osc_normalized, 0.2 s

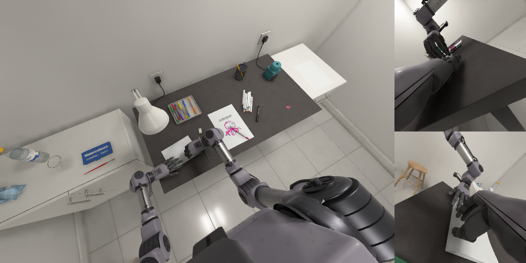R 368 -80 778, 2 33 -95, 6 94 33, 24, tips 15 27 124, 22 66 125, 5 67 125, -13 67 121, -32 68 109. L 357 93 705, 2 -33 -95, -4 94 -33, 30, tips 56 -104 75, 30 -143 97, 5 -154 101, -20 -144 97, -44 -122 85. Base. Camera 209 -28 1615, 31 -18 -93, -50 -87 0

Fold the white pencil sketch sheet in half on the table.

[-0.006, -0.001, -0.060, 0.000, 0.000, 0.000, 0.49, 0.000, 0.000, 0.000, 0.000, 0.000, 0.000, 0.000, 0.000, 0.000, 0.000, 0.000, 0.000, 0.000, 0.000, 0.000, 0.000, 0.000, 0.000, 0.000, 0.000, 0.000, 0.69, 0.000, 0.000, 0.000, 0.000, 0.000, 0.000, 0.000, 0.000, 0.006, 0.000, 0.003, 0.009, 0.000, 0.000, 0.000, 0.000, 0.000, 0.000]
